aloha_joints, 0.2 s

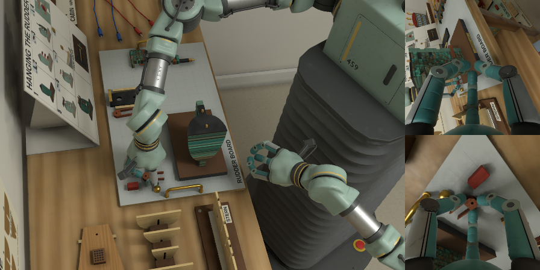R joints 86 28 -111 73 -109 78 -57, 581 -207 27, 0 0 -100, -18 -98 0, 22, tips 0 -20 146, 15 8 145, -17 10 146. L joints 39 34 -66 128 -136 59 -161, 346 -61 100, 6 -83 -55, -73 34 -60, 9, tips 0 12 146, 11 -6 147, -11 -6 147. Torso joints 366. Base. Camera 975 382 1215, -41 -42 -81, -80 60 9
[0.677, 0.592, -1.143, 2.226, -2.381, 1.026, -2.802, 0.06, 0.000, 0.012, 0.146, 0.011, -0.006, 0.147, -0.011, -0.006, 0.147, 1.497, 0.494, -1.943, 1.273, -1.906, 1.369, -0.996, 0.16, 0.000, -0.020, 0.146, 0.015, 0.008, 0.145, -0.017, 0.010, 0.146, 0.366, 0.000, 0.000, 0.000]

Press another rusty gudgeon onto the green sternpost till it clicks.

[0.677, 0.592, -1.143, 2.225, -2.380, 1.025, -2.802, 0.06, 0.000, 0.013, 0.146, 0.010, -0.007, 0.146, -0.010, -0.006, 0.146, 1.502, 0.497, -1.943, 1.277, -1.905, 1.373, -0.996, 0.05, 0.000, -0.017, 0.145, 0.013, 0.007, 0.144, -0.013, 0.005, 0.144, 0.366, 0.000, 0.000, 0.000]
